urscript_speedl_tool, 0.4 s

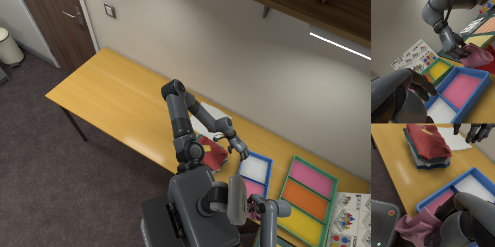R 480 1168 170, -18 92 -35, -6 35 94, 5, tips 17 36 124, 24 57 125, 6 57 126, -13 50 122. L 421 1107 449, 20 96 -17, -74 26 62, 60, tips 17 -9 124, 27 -84 125, 6 -85 125, -16 -85 121. Base. Camera 2115, 10 86 50, 99 -11 0

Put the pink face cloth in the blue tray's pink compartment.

speedl(in_tool([-0.017, 0.051, 0.018, 0.11, 0.02, 0.02]), a=5) # right
rq_move(255) # right
set_thumb([0.000, 0.000, 0.000]) # right
set_index([0.000, 0.000, 0.000]) # right
set_middle([0.000, 0.000, 0.000]) # right
set_ring([0.000, 0.000, 0.000]) # right
speedl(in_tool([0.000, 0.000, 0.000, 0.00, 0.00, 0.00]), a=5) # left
rq_move(96) # left
set_thumb([0.000, 0.000, 0.000]) # left
set_index([0.000, 0.000, 0.000]) # left
set_middle([0.000, 0.000, 0.000]) # left
set_ring([0.000, 0.000, 0.000]) # left
set_base([0.000, 0.000, 0.000])
